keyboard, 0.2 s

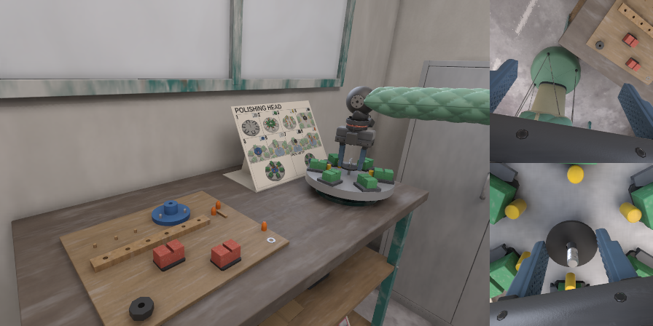R 360 300 868, 0 100 0, 81 0 -59, 52. L -282 -130 251, 0 100 0, 46 0 89, 110. Camera 401, 1 33 94, 100 -4 0

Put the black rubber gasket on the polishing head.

R> f16 s1 x12
